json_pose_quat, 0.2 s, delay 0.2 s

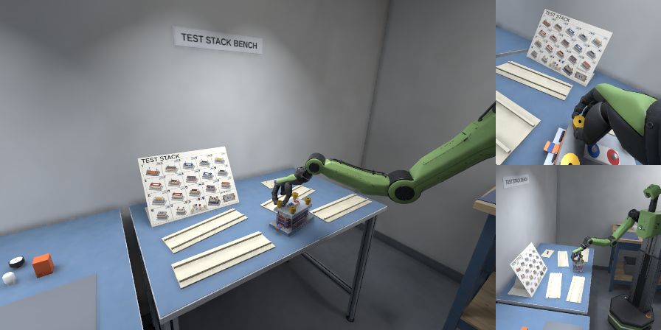R 691 -212 111, 14 24 -96, 86 -51 0, 15, tips 8 33 123, 24 60 125, 3 66 125, -10 43 56. Base. Camera 539 613 559, 31 -89 -32, -94 -33 1
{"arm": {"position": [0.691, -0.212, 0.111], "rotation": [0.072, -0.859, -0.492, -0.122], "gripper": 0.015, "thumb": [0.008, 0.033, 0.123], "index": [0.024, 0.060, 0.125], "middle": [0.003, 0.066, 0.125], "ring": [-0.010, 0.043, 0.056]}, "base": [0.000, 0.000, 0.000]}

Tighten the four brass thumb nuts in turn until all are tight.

{"arm": {"position": [0.691, -0.217, 0.112], "rotation": [0.071, -0.862, -0.486, -0.124], "gripper": 0.022, "thumb": [0.007, 0.028, 0.123], "index": [0.025, 0.063, 0.125], "middle": [0.002, 0.069, 0.125], "ring": [-0.010, 0.042, 0.056]}}
